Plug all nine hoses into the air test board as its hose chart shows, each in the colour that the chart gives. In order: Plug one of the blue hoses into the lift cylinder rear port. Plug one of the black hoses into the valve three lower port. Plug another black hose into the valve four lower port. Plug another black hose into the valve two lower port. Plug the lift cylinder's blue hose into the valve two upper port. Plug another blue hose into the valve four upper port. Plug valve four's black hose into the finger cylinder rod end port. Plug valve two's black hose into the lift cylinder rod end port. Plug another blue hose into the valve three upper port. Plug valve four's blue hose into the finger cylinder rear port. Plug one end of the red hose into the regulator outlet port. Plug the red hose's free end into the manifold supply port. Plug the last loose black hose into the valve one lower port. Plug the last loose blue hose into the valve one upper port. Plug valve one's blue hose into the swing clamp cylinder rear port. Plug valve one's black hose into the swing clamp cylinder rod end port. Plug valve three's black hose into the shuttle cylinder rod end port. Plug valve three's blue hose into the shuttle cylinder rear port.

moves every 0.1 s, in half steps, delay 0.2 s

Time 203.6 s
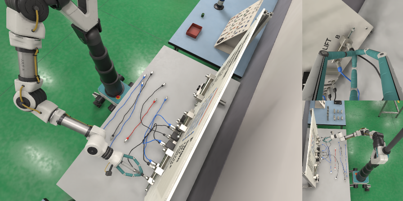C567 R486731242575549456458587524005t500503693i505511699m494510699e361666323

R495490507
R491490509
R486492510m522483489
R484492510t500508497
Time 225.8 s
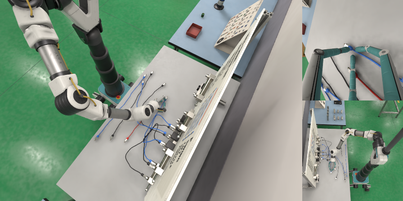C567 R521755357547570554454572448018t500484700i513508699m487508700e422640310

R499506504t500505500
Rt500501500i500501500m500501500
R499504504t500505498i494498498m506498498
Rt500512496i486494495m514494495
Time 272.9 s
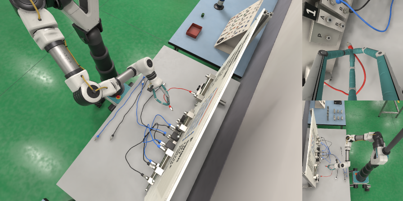C567 R527734344552567447454574549000t500496698i505503698m494502698e427655323

R529482466498464498500
R520486477498474500500
R512492490500484500500
hold
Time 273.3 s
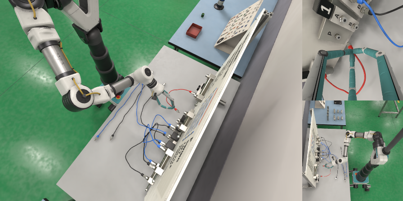C567 R534731337564566461444575535000t500496698i505503698m494502698e422647314

hold
hold
hold
R504492499
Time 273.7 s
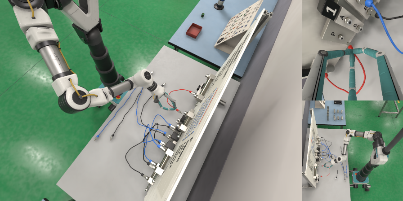C567 R535730336567566466442575531000t500496698i505503698m494502698e421644312

R508486497
R515480492
R519478493e509480493
R520480491
R519488493498500498500
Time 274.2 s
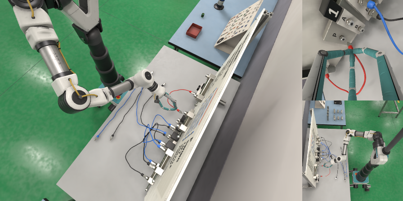C567 R537729335567566466442575531000t500496698i505503698m494502698e421644312

R513498494495500493500
R509506495492498487500
R502512498487498480500
R500516498484498473500
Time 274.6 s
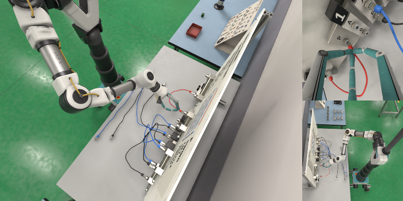C567 R540727333568565465443576530000t500496698i505503698m494502698e423642312

R500518498482498473500
R502516498483496475500
R502510498488498482500
hold
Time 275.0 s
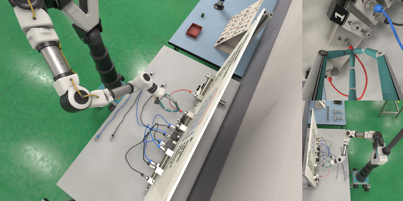C567 R540729333575554461452584524000t500496697i505504698m494503698e420649314

hold
hold
hold
R509496493
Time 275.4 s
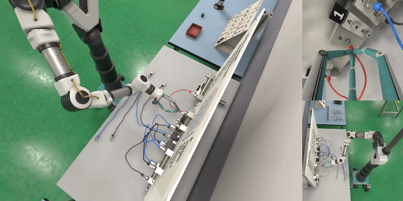C567 R540730333579546460458589519000t500497697i505504698m494503698e419652316

R512496490
R518494486
R520492485
R523490483
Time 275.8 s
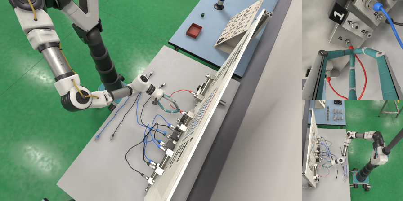C567 R541730332579546460458589519000t500497697i505504698m494503698e419652316

R525490481
R525488479
R525488477
R523488479i480485490
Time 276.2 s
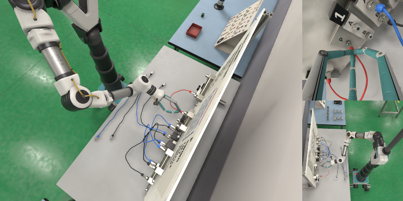C567 R542730331579546461458589519000t500498697i504505698m494504697e420652316

hold
hold
hold
hold
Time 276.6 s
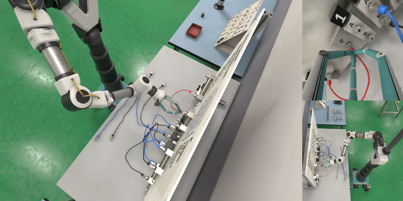C567 R543729330579547461457588519000t500499696i504507698m495506697e420651316

R511492492
R505492497
R498494500
R493496505
R489498508
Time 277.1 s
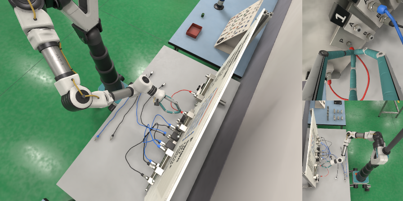C567 R543729331579547461458588519000t500499696i504506698m495506697e420651316

R486498510498500498500e494498497
R489498508
hold
hold
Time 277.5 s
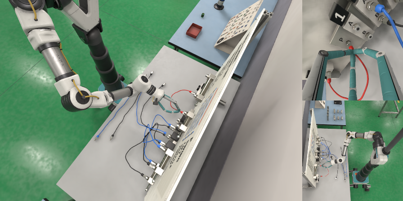C567 R541729332579546460458589519000t500498697i504504698m494504697e419652316

Rm521488490
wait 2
Rt500512495i482488490m518489491
Rt500502499i492494496m508495497
R497496504t500491502i504501500m496502501
Rt500488502i509504501m492505502
Ri509505501m492506502
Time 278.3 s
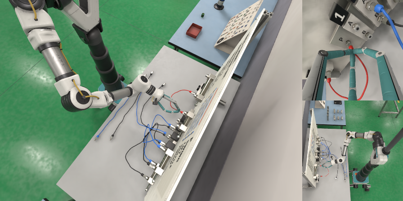C567 R541729332580545460459589519000t500496697i505504698m494503698e419651316

R500498502
Ri502501500m499501500
hold
Ri499500500
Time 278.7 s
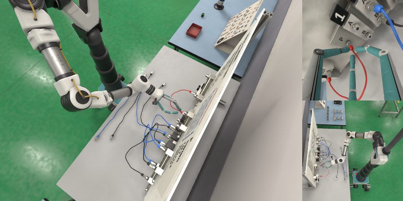C567 R541729332580545460459589519019t500485699i514508700m486508700e419651316

hold
R497494504t500497500i503502500m497502500
R493490507
R484480514500500502500t500497500
R471470522501500504500
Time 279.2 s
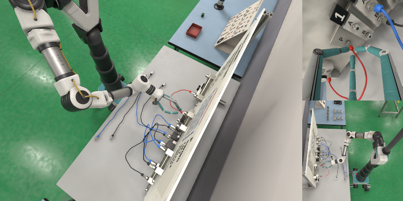C567 R541729332580545460459589519022t500483699i515509699m485509699e419651316

R452462536503498508500
R434462551504494515500
R418466565507492523500
R408472576508490529500e476464468
